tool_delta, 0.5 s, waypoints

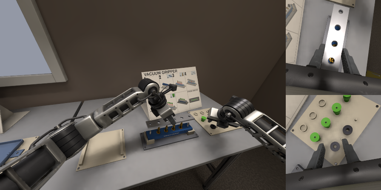R 385 377 365, 28 82 50, 87 0 -49, 42. L 131 321 332, 54 83 14, 24 1 -97, 39. Base. Camera 434, 0 50 87, 100 0 0

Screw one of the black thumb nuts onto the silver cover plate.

R500500500 L486509521500499500490 B500500500
